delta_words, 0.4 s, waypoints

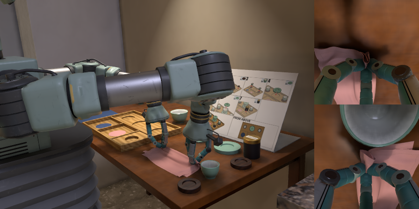R 94 415 874, -12 98 17, -99 -11 -8, 1, tips 0 -10 147, 7 5 147, -7 3 149. L -11 415 1030, 12 98 -17, 44 11 89, 2, tips 0 8 148, 8 -6 147, -7 -5 149. Base. Camera 442, -2 24 97, 100 7 0

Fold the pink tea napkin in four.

R right 7 down 4 away 5 tipaway 0 close 1t500509495i489493493m516491491 L right 7 down 3 away 5 tipaway 0 close 2t500490495i489508493m514508492 B500500500
